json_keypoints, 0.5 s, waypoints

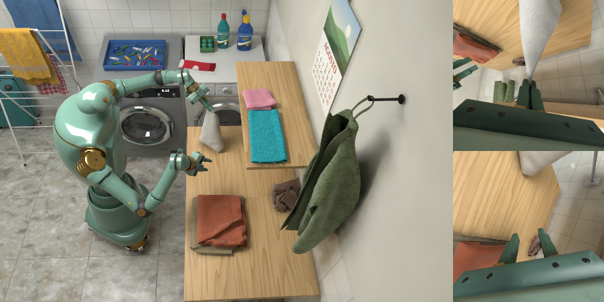R 615 -193 1054, 64 38 -67, 43 55 72, 39. L 640 90 1163, 63 -48 -61, 70 69 17, 3. Base. Camera 609 -1165 2450, 6 60 -80, 100 -6 3
{"right": {"points": [538.7, -238.4, 1135.0, 602.5, -209.6, 1033.0, 628.2, -177.0, 1075.6]}, "left": {"points": [564.5, 147.9, 1235.7, 648.2, 97.7, 1165.0, 632.3, 81.9, 1161.1]}, "base": [0.0, 0.0, 0.000]}

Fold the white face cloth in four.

{"left": {"points": [527.4, 110.6, 1196.2, 614.9, 64.1, 1127.7, 600.9, 50.2, 1122.3]}, "base": [-0.2, 0.1, 0.000]}
